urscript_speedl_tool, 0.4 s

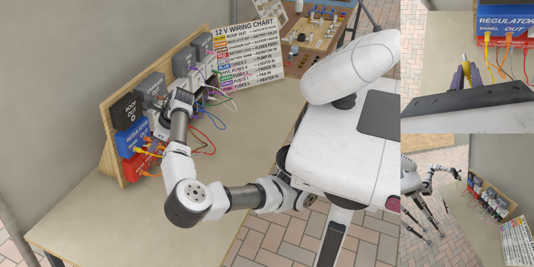R -194 770 939, -50 86 10, 19 0 98, 16. Base. Camera 1051, -3 61 79, 100 4 0

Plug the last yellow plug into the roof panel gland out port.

speedl(in_tool([0.016, 0.068, -0.039, -0.14, -0.06, 0.27]), a=5)
rq_move(255)
set_base([0.000, 0.000, 0.000])
